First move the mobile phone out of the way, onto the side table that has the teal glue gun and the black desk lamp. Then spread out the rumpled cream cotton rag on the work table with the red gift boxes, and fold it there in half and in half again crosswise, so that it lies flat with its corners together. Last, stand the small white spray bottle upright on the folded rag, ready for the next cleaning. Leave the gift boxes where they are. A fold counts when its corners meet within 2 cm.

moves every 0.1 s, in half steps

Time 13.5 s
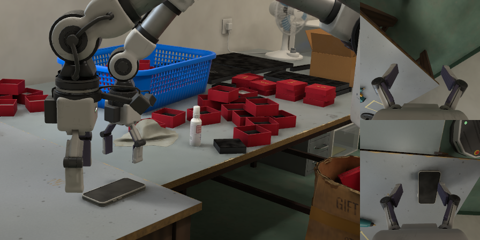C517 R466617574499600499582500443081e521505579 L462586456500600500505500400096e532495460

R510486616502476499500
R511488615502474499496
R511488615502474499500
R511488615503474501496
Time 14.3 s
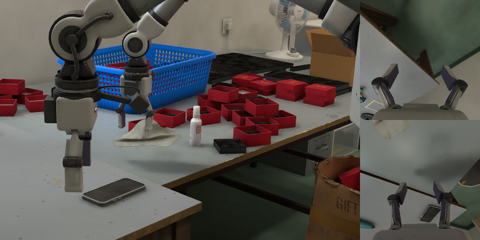C517 R470613621500600498597500476063e527503618 L461586457500600500505500400096e532495460

R510488613504476499500
R511486615503476501496
R511486615503474501500
R510486613503474501495
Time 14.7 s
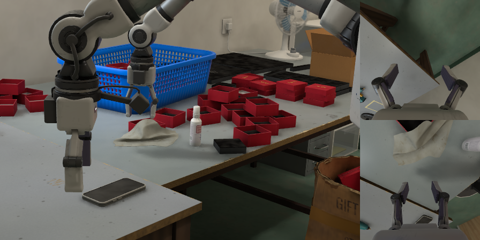C517 R472610645499600499600500493055e533506634 L461586457500600500505500400096e532495460

R510488613503474501500
R510488606504476499500
R509492568
R505494526502494499500
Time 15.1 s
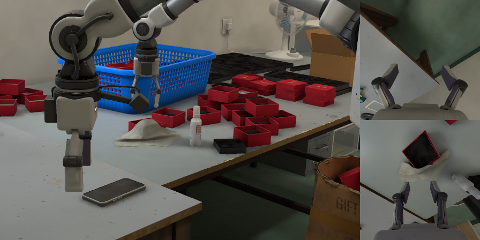C517 R473609665500600499600501508050e537511643 L461586457500600500505500400096e532495460

hold
hold
R503498501
hold
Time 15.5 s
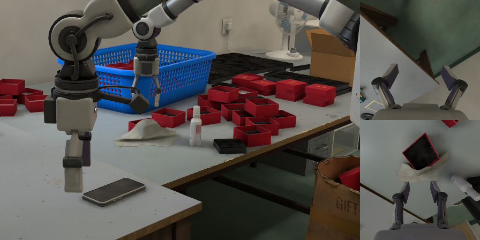C517 R473609665500600499600500509050e537512643 L461586457500600500505500400096e532495460

hold
R505536482
R506574465
R506594458
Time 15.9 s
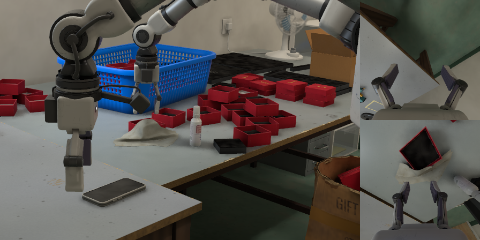C517 R474616662500600500600500509050e534515641 L462586457500600500505500400096e532495460

R505592461
R506574472
R506550484
R504536492
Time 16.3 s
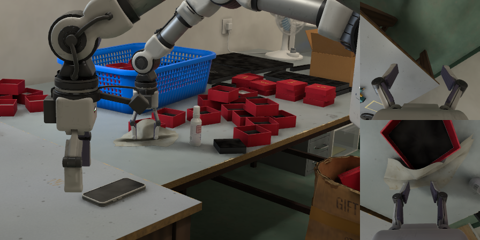C517 R474632657501600500600499509050e529523637 L461586457500600500505500400096e532495460

R503530498
R502518499501500502500
R503508498
hold
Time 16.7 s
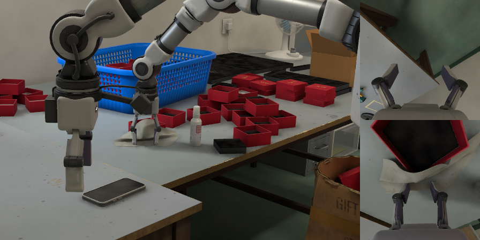C517 R474635656500600500600500509050e528526637 L462586457500600500505500400096e532495460

hold
R494506473500504500500
R483506446500510500500
R481504431500512500500
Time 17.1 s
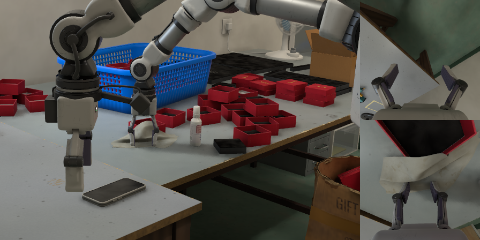C517 R472635652500600501600500506050e526526633 L462586457500600500505500400096e532496460

R487504430498514501500
R496502436498518501500
R502502446498522501500
R507502460498528501500
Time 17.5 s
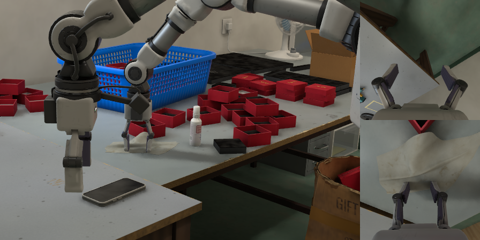C517 R470635639500600500600500494050e523523626 L462586457500600500505500400096e532495460

R510502467500534500500
R511502473500538500500
R512502475498538501500
R514502474498538501500
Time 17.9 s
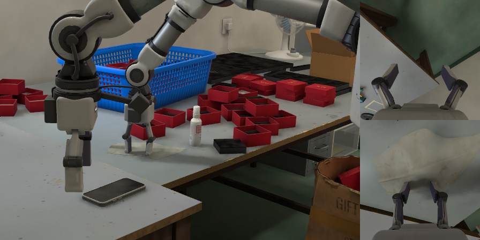C517 R471635634500600500595500469050e523521624 L462586457500600500505500400096e532495460

R517502475500538500500
R519502475499536498500
R519502478499534498500
R514502486500524500500
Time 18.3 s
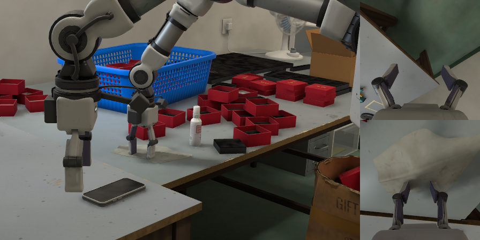C517 R474635629500600500584500446050e522518622 L462586457500600500505500400096e532495460

R508494494500510500497
R499460510
R494422528499500498495
R490406550500498500497
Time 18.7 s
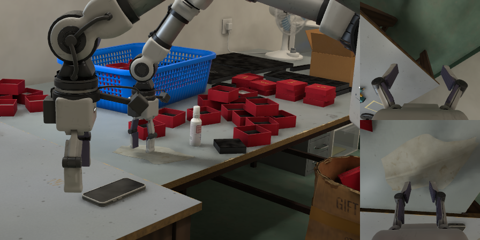C517 R473628631500600500582500443043e525513624 L461587457500600500505500400096e532495460

R487412567500498500497
R482418577
R482424574
R489452548502498499500
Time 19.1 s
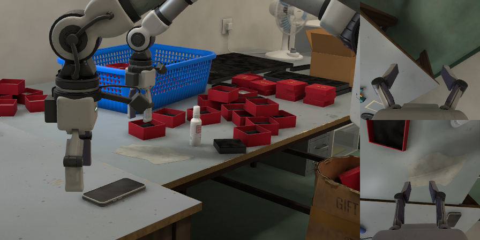C517 R470611646500600499583500444044e532508633 L462586457500600500505500400096e532495460

R497480517
hold
R503496498
hold
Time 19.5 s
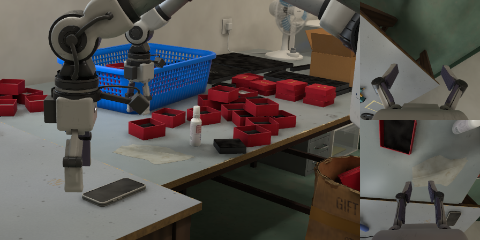C517 R469609648500600500583500444040e532508633 L461586457500600500505500400096e532495460

hold
hold
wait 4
R502498496
hold
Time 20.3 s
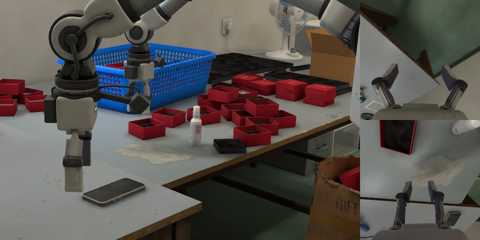C517 R469609648500600500583500444040e532508633 L461586457500600500505500400096e532495460

R502496496
hold
hold
R503498498
R492518496500500500495
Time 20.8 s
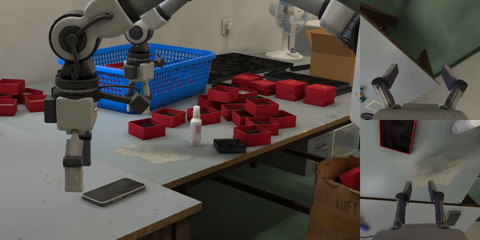C517 R469609648500600500583500444040e532507633 L461586457500600500505500400096e532495460

R476550492499500498500
R462578489499500498491
R458588487499498498500
R466580489
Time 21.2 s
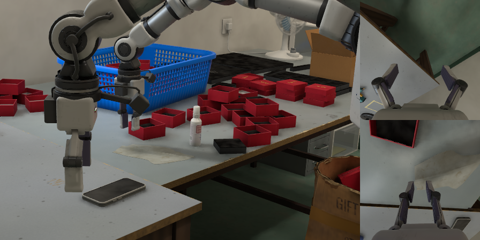C517 R462623646502600499583498445029e524523627 L461587457500600500505500400096e532495460

R480560492498498501500
R492542496
R499532498
R501524497
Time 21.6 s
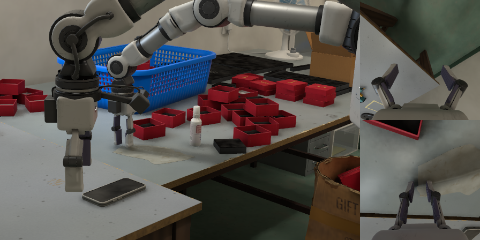C517 R459634645503600498584497446029e521535624 L462586457500600500505500400096e532495460

hold
R505500497501500502490
R508502494
R512502492500500500485
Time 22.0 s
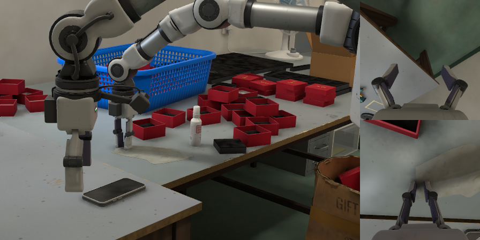C517 R459635645502600499584498446019e520536624 L462586457500600500505500400096e532495460

R513502491
R513500494500502500495
R513500494500502500495
R511500495
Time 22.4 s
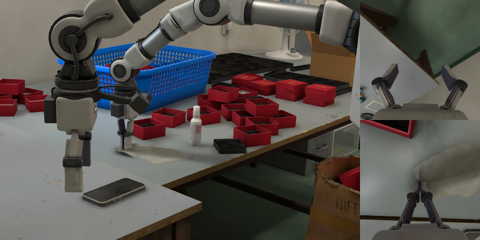C517 R461635644502600498583497445002e521533624 L461586457500600500505500400096e532495460

hold
hold
hold
R516474492503500505500
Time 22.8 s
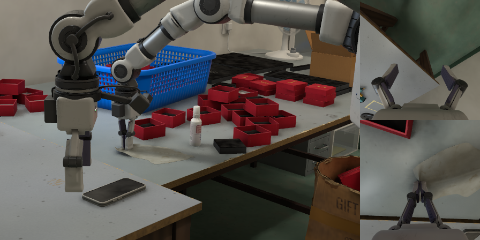C517 R462635643502600498583497445002e521532625 L462586457500600500505500400096e532495460

R529450483507500510500
R539436476510500515500
R544442473514500517500
R549454470516500521500
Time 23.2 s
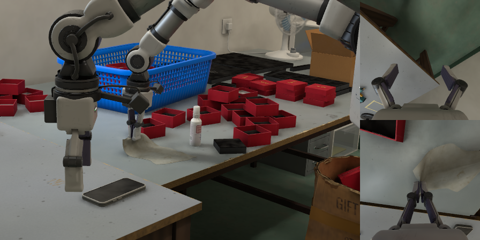C517 R468625639492600505583509445002e527513627 L462586457500600500505500400096e532495460

R551466468515500523500
R545480470514500522500
R540490473513500520500
R538496477512500518500
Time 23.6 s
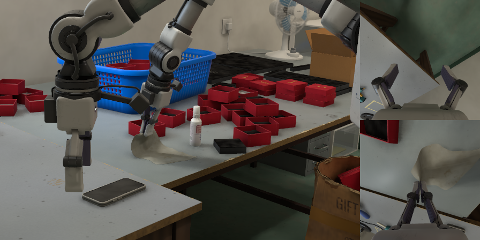C517 R477621633477596516580528447002e532501629 L462586457500600500505500400096e532495460

R538502477513500520500
R538506477514500522500
R535510477514500522500
R537516476517500525500
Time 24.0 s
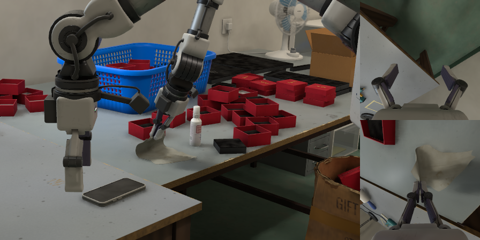C517 R485622629464590525575544451002e532500627 L462586457500600500505500400096e532495460

R539524472517500529500
R538530470516500528500
R534532475514500524500
R530534480513500523500
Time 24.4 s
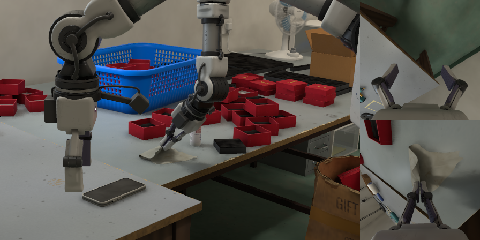C517 R492628624448578535565562457002e525508617 L461586457500600500505500400096e532495460

R527536482510500519500
R518526488509500513500
hold
R504502499501500502500
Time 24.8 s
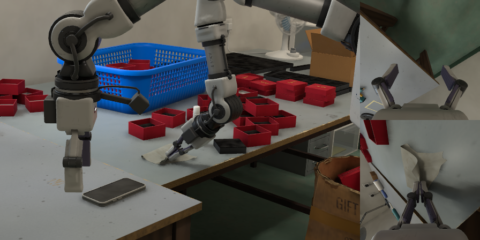C517 R495633621441571539559571461002e519517610 L461586457500600500505500400096e532495460

hold
hold
hold
hold
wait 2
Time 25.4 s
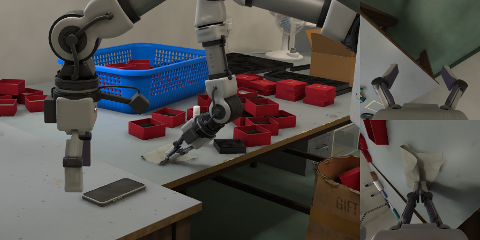C517 R495633621441571539559571461002e519517610 L461586457500600500505500400096e532495460

R501498502
hold
hold
hold
R506498498500504500500
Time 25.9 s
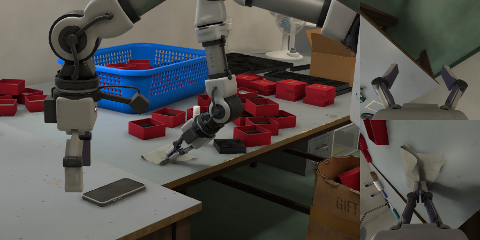C517 R495633622441571539559571461002e519517610 L461586457500600500505500400096e532495460

R511496498500508500512
R507492500
R501486502500504500500
R509474496497508499500
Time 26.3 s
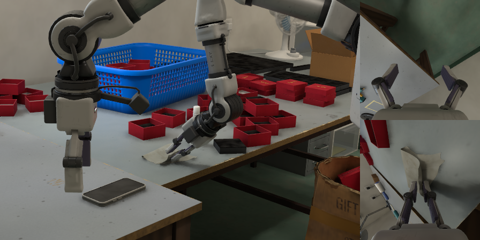C517 R496632622443571541557571459014e519516609 L461586457500600500505500400096e532495460

R521464491490516499500
R510470501479538497500
R494486516467558493500
R481496525460570493500
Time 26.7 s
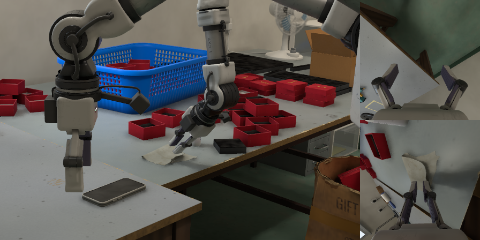C517 R497627622454578544546562437014e522507609 L462586457500600500505500400096e532495460

R476500528458572492500
R476500528460572493500
R474498527458572494500
R478498524460570493500
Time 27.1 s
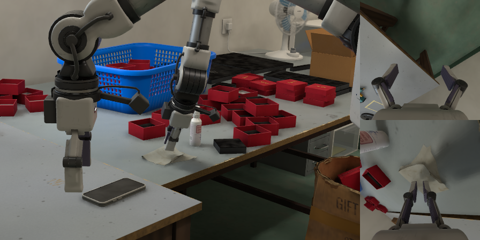C517 R492628628480591535507537408014e527503618 L461586457500600500505500400096e532495460

R478498524460568493500
R475500524460570493500
R477500523461568495500
R479508519463562495500
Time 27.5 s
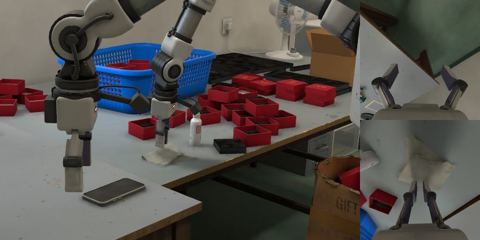C517 R486628634496599514461511408014e530506628 L461586457500600500505500400096e532495460

R486516514471550495500
R493530507482530498500
R499538503
R502526499
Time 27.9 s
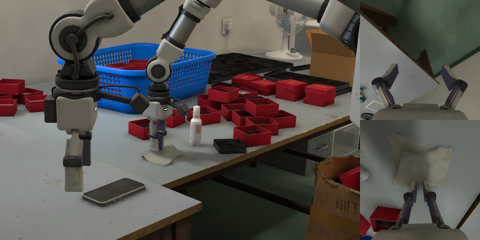C517 R484634636500600500441500420014e529514632 L461586457500600500505500400096e532495460

R505504497500500500503
R514464493500504500500
R529428490500508500509
R552412480501514502500
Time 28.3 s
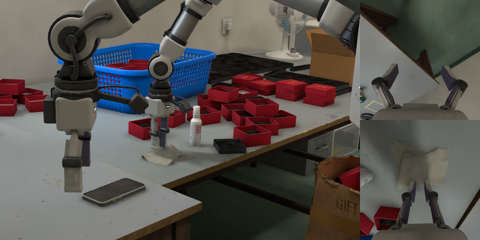C517 R486628635500600500438500421024e532509634 L461587457500600500505500400096e532495460

R572416474500522500506
R583422469502526499500
R582430472501524497500
R556454480501516497500
